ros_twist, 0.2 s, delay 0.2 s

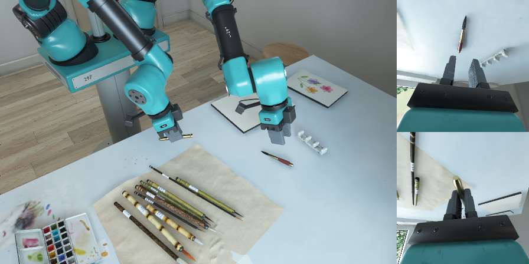R 653 -131 825, 20 29 -94, -83 56 -1, 10. L 869 77 839, 35 8 -93, -21 98 0, 30. Camera 1169 -496 1445, -54 47 -70, 67 75 -1

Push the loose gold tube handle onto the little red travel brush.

right_twist: {linear: {x: -0.035, y: -0.033, z: 0.006}, angular: {x: 0.01, y: -0.03, z: 0.27}}
right_gripper: {position: 0.000}
left_twist: {linear: {x: 0.026, y: -0.004, z: -0.051}, angular: {x: 0.00, y: -0.03, z: 0.05}}
left_gripper: {position: 0.030}
